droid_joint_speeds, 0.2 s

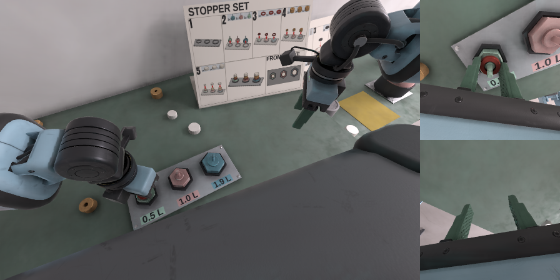R joints 134 77 -104 129 -84 90 0, 377 -349 119, 0 0 -100, 78 -63 0, 60. L joints 106 32 -90 130 81 -91 65, 342 93 43, 0 0 -100, -55 -84 0, 32. Torso joints 414. Base. Camera 176 -24 457, 51 -18 -84, -34 -94 0

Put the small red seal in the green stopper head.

[0.00, 0.00, 0.00, 0.00, 0.00, 0.00, 0.00, 0.45, 0.00, 0.00, 0.00, 0.00, 0.00, 0.00, 0.00, 0.79, 0.000, 0.000, 0.000, 0.00]
